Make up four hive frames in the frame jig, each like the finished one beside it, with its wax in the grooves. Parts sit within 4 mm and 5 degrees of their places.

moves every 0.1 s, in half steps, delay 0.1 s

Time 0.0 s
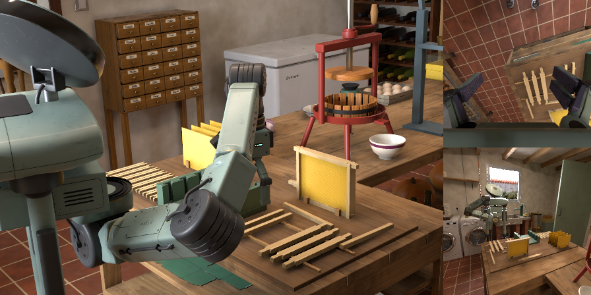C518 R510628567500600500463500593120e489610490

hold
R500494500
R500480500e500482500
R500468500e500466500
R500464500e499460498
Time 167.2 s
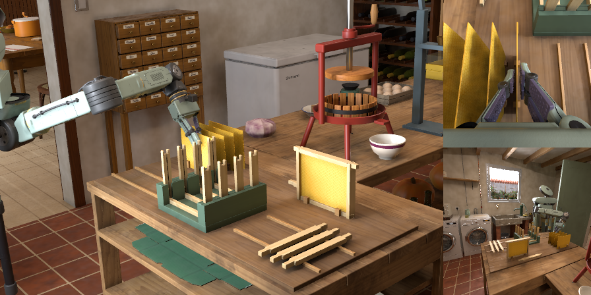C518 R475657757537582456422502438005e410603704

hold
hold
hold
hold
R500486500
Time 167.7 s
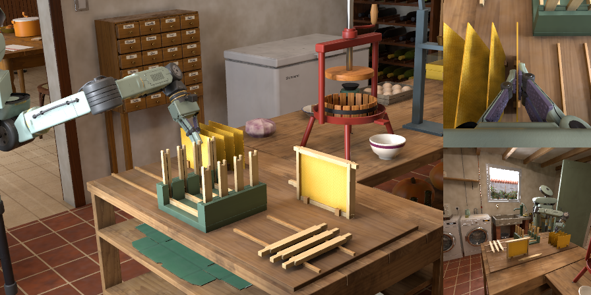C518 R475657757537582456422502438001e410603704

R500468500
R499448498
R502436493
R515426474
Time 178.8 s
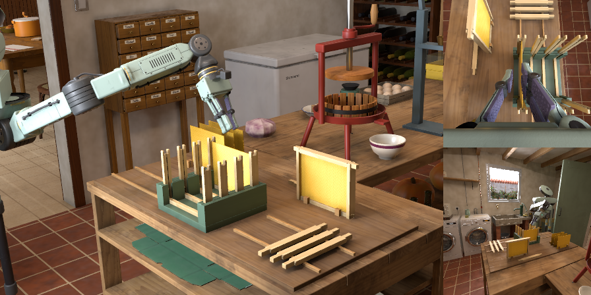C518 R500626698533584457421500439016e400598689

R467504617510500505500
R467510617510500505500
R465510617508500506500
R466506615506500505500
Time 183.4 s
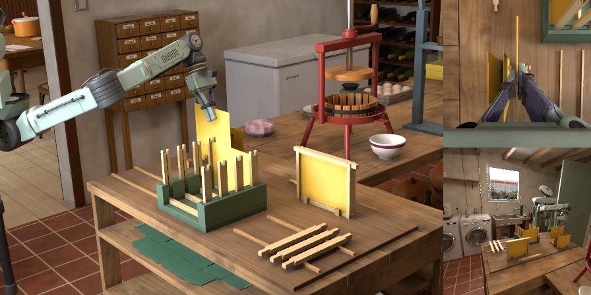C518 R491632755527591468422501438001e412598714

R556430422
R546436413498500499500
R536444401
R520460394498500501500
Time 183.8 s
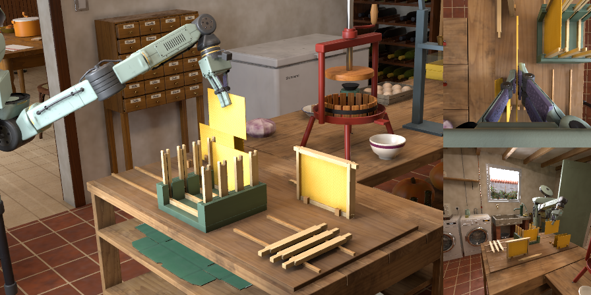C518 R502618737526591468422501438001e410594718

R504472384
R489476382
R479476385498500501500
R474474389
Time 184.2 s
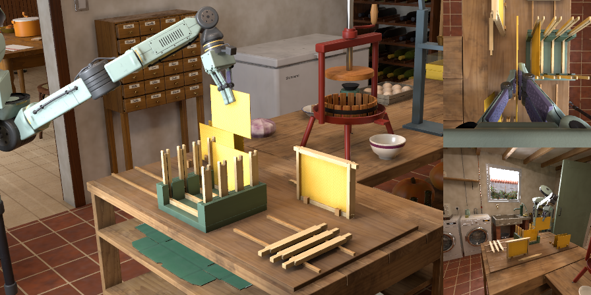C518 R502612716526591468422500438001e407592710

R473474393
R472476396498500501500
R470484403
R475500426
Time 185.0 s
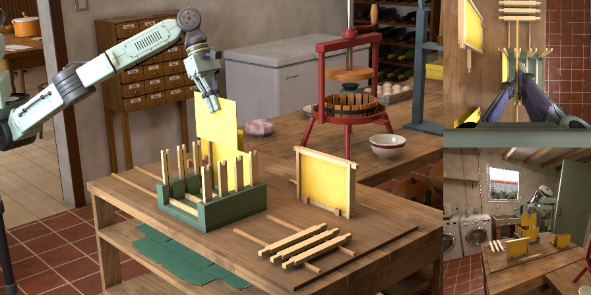C518 R492610681526591466422499438001e394591686

R500508500
hold
hold
hold
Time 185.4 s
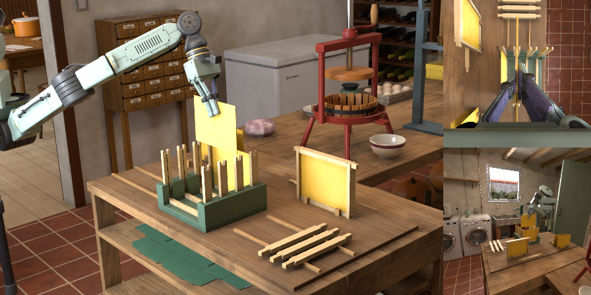C518 R491611681525591467422499438001e394591686

R500502500499500498500e500508492
R500506500501500498500
R500510500
R500510500
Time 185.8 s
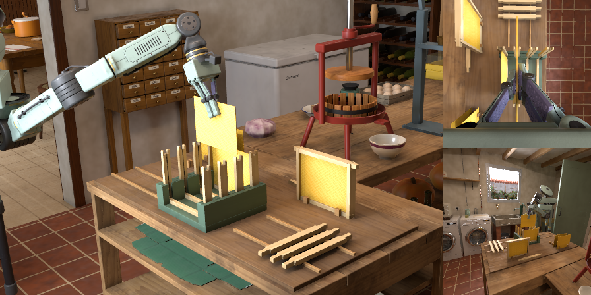C518 R491612681526591467422500438001e394593684

R501510502
R500512500
R500512500
R500510500
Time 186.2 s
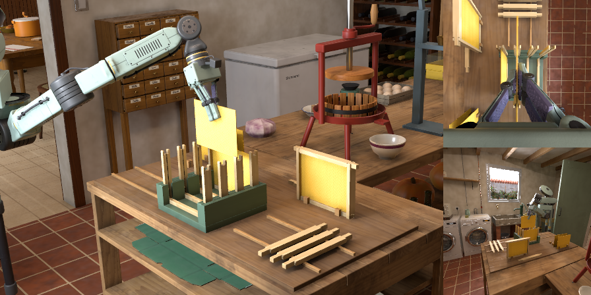C518 R491614681526591467422500438001e394594683

R498506501
R498504501
R500504500
R500504500
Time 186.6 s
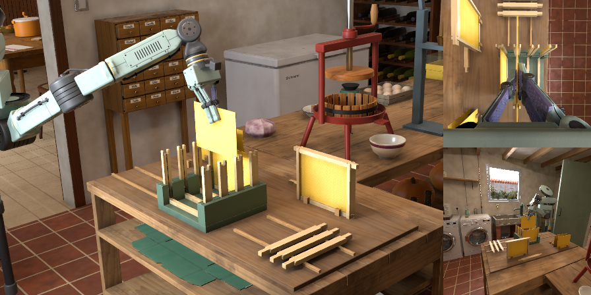C518 R491616681526591467422500438001e394594682

R499504498
R499504498
hold
hold
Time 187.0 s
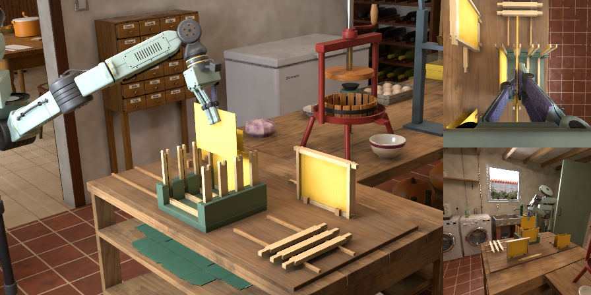C518 R491617681526591467422500438001e393595682

hold
R500512500
R500528500
R500548500
R498562501
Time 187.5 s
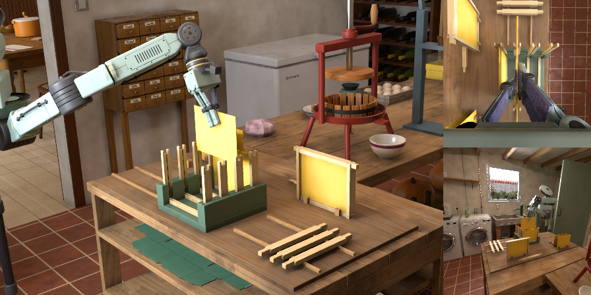C518 R491621681526591467422500438001e393597679

R498568499
R499568498
R501570496
R501566498
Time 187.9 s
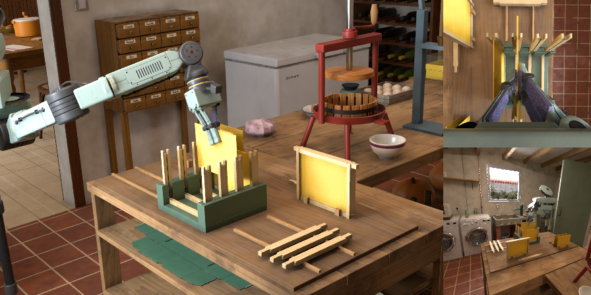C518 R491634680526591467422500438001e392602675

R500560500
R500546500
R500534500
R501522502
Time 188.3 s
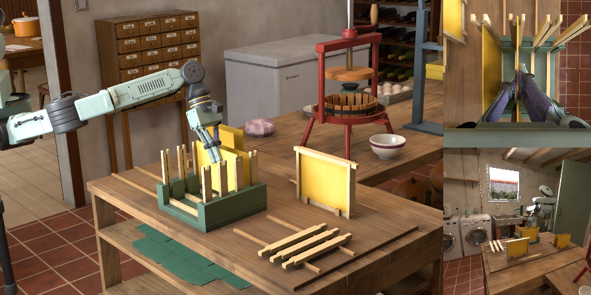C518 R491646680526591467422500438001e391608672

R501512502
hold
R500502500
hold
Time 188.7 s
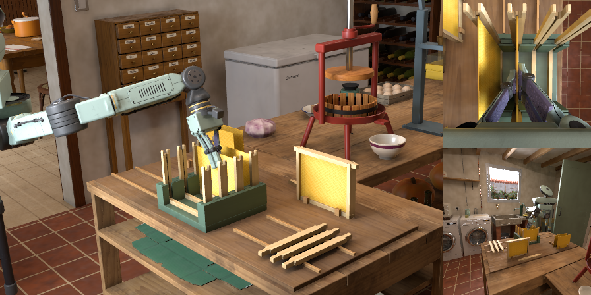C518 R491649680526591467422500438001e391609671

hold
R500502500500500500514
R500502500500500500510
hold
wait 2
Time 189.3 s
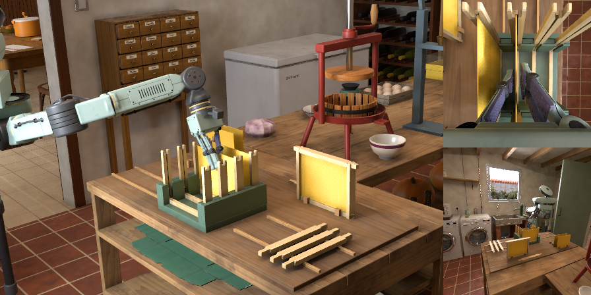C518 R491650681526591467422500438016e391609671

hold
R502492499
R502480499
R501460502
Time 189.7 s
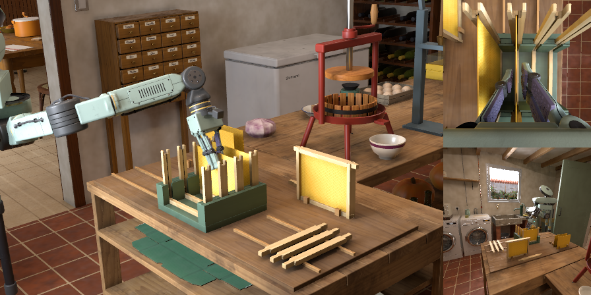C518 R492648680526591467422500438016e391608672

R501438502
R501426510
R501428525
R503436549
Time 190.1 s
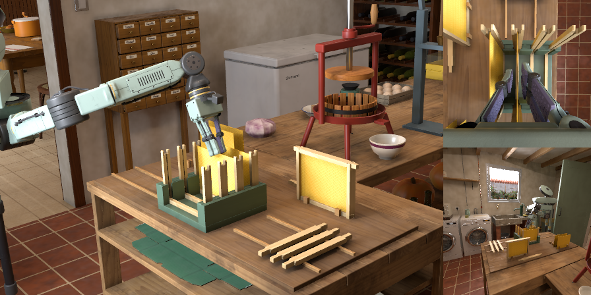C518 R492635682526591467422500438016e393602676

R505444578
R504464601499500498500
R501490613
R500512617
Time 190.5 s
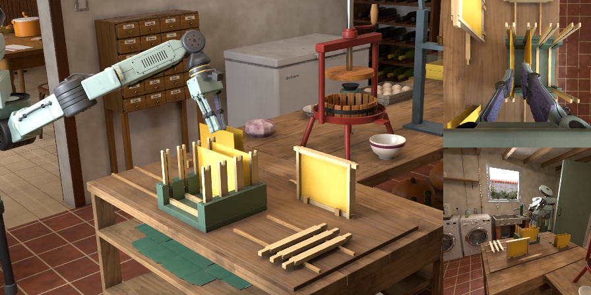C518 R492625697527591467422501438016e396597684

R501524619502500499500
R500526615
R496522616
R492512617e533508559
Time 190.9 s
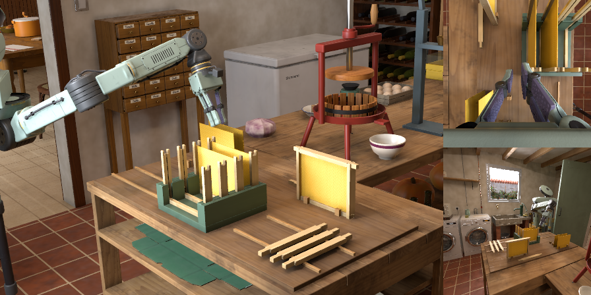C518 R493629722527591468422502438016e403597694

R491502620502500499500
R493498619
R494498615
R495508594
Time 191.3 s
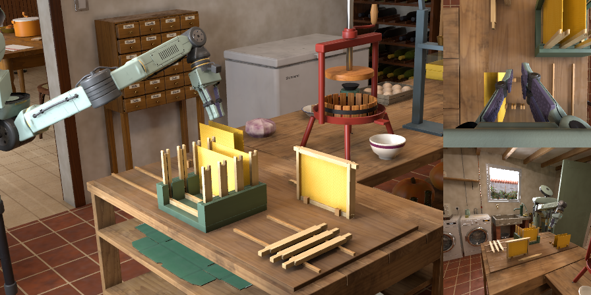C518 R491630751528591468422502438016e411598713

R498522568
R499530538
R500530519
R499522504
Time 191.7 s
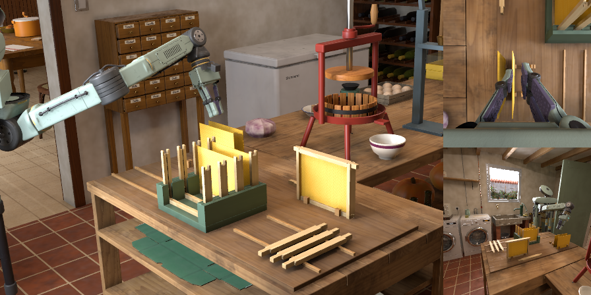C518 R491634764527591468422502438016e413599719

R500512500
hold
hold
hold
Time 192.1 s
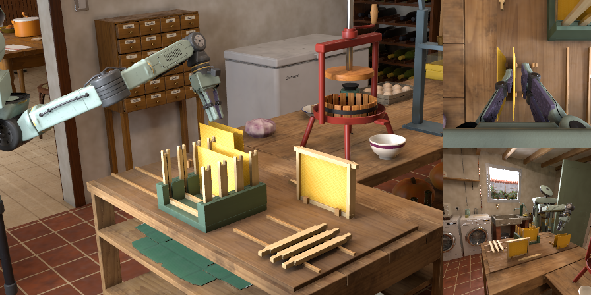C518 R491637764528591468422502438016e414601719

R499510502
R500522508
R500534519
R497542526
R496548520
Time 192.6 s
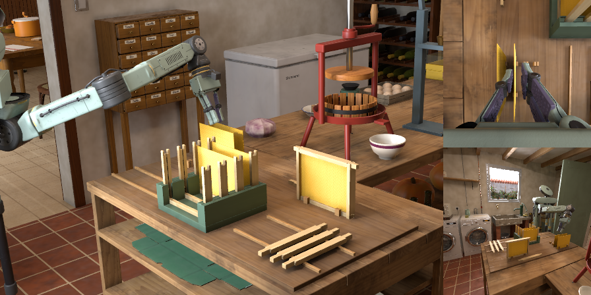C518 R491643767528591468422502438016e415604720

R497548509
R499548502
R500546500
R502534499
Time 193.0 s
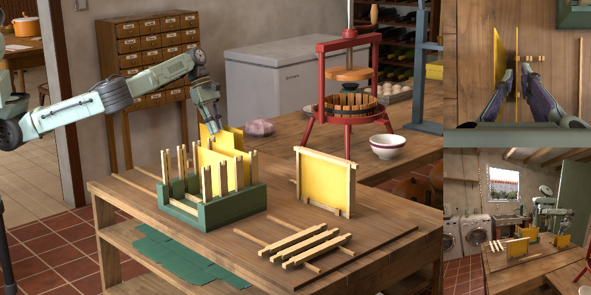C518 R490653769528591468422502438016e417608719

R501520502
R501510502
R501506502
hold
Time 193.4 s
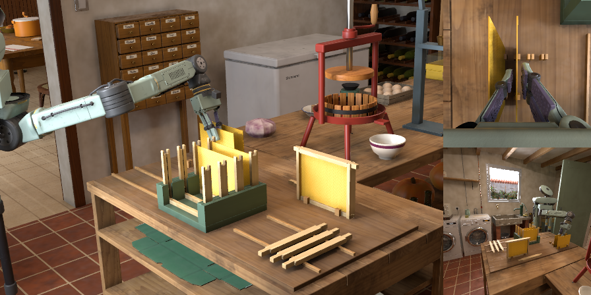C518 R490657769528591468422502438016e417610718

R500500500500500500484
hold
hold
hold
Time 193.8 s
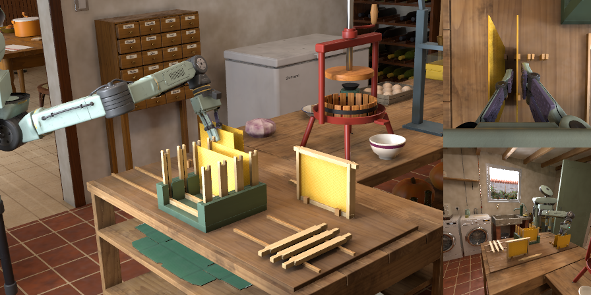C518 R490657769528591468422502438009e417610719

hold
hold
hold
hold
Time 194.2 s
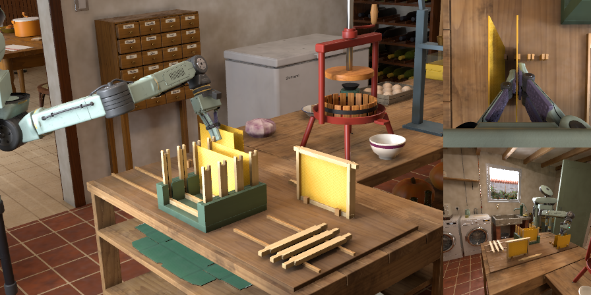C518 R490657769528591468422502438001e417610719

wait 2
R500486500
R500470500
R501448498
R501430491
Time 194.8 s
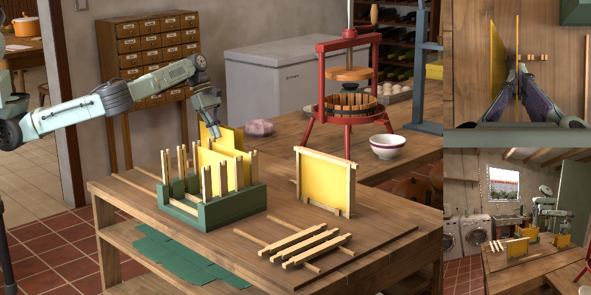C518 R490654769528591468422502438001e417608719

R501418468
R501410443
R501412420
R500420410498500501500
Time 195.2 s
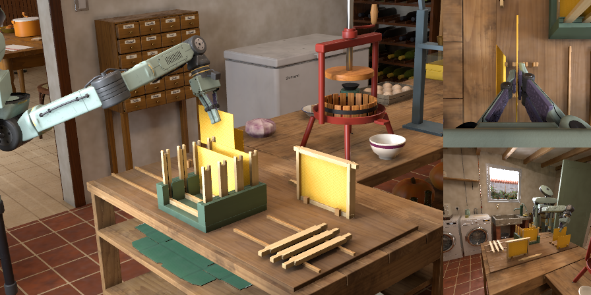C518 R491635761528591468422502438001e412598715

R504432403
R508438395
R508446391
R508450391e477488459
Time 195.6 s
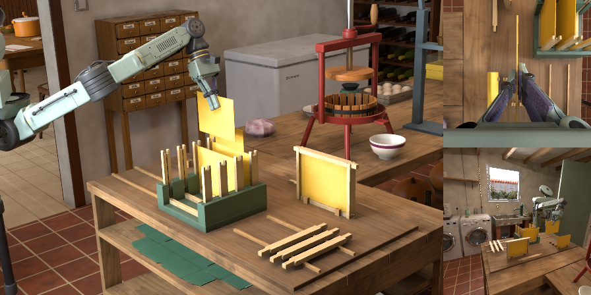C518 R491620739528591468422502438001e406592705

R507454387498500501500
R506460385
R500460385498502501500
R491462383
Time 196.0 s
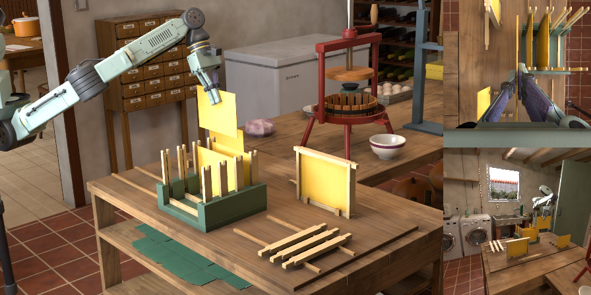C518 R492612718527591468422501438001e402591698

R479470379498500501500
R469478380
R463486386498500501500
R458496391
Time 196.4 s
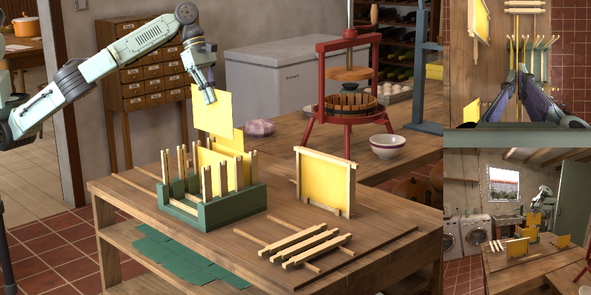C518 R487605689527590467422500438001e391588685

R464514417
R475528447
R486532475
R493530492
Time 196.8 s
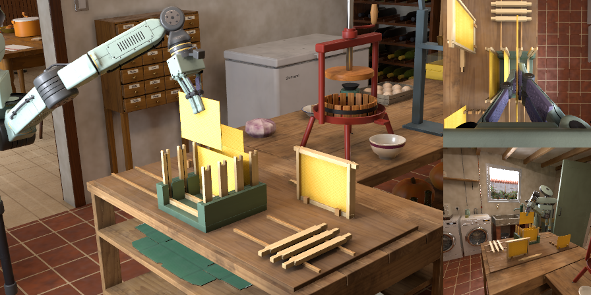C518 R480608673527590466422500438001e383591675

R499518498501500502500
hold
hold
hold
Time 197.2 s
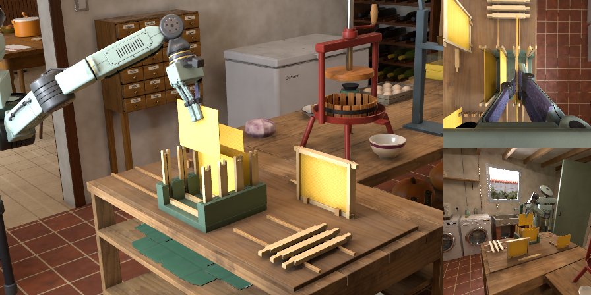C518 R480612672526591467422499438001e383592674

hold
R502502501
R502504501499500498500
R502508501
R500508500
R500510500
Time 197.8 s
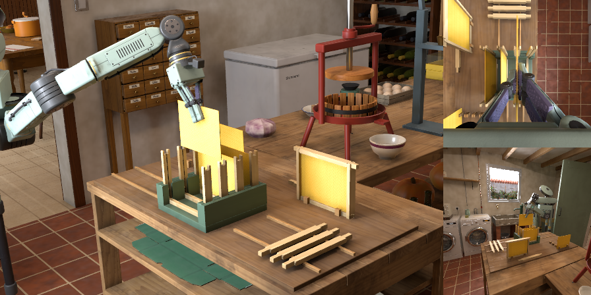C518 R480613673527590466422500438001e383592673

R500510500
R500510500
R500510500
R499508498
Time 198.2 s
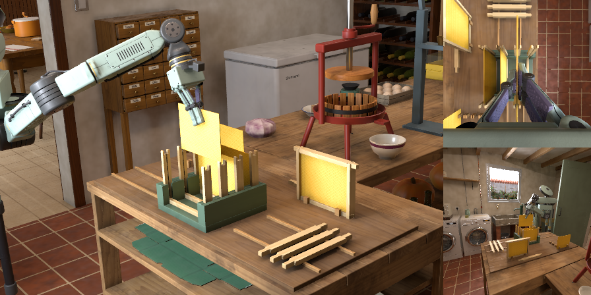C518 R480615673527590466422500438001e383593672

R499506498
R500504500
R501504502
R501504502
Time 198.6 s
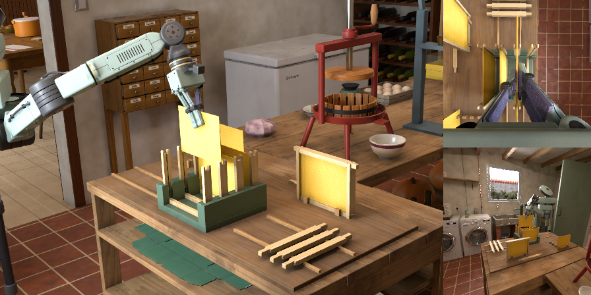C518 R480616672526590466422500438001e383594672

R500504500
hold
hold
hold
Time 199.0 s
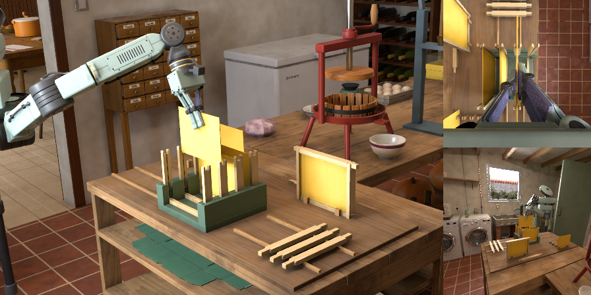C518 R480617673526590466422500438001e383594672

R498512501
R498528501
R500548500
R501562502
